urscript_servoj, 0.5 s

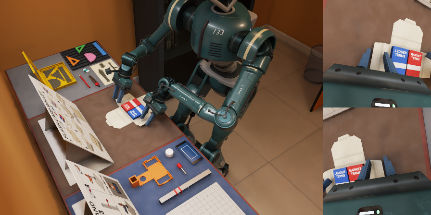R joints 11 36 -19 119 -152 86 39, 464 -250 23, 50 5 -87, -10 -99 -11, 36. L joints 55 14 -82 104 27 -84 -99, 452 -41 23, 51 -15 -84, -11 -99 11, 36. Torso joints 355. Base. Camera 1020 705 1032, -47 -53 -71, -74 67 -1
servoj([0.1969, 0.6313, -0.3287, 2.0765, -2.6585, 1.4944, 0.6849]) # right
rq_move(172) # right
servoj([0.9664, 0.2521, -1.4272, 1.8109, 0.4714, -1.4675, -1.7341]) # left
rq_move(171) # left
set_torso([0.355])
set_base([0.000, 0.000, 0.0000])

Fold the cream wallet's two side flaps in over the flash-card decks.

servoj([0.2145, 0.6137, -0.3457, 2.0779, -2.6662, 1.5058, 0.6912]) # right
servoj([0.9706, 0.2288, -1.4213, 1.8004, 0.4774, -1.4783, -1.7260]) # left
set_base([0.000, 0.000, 0.0002])
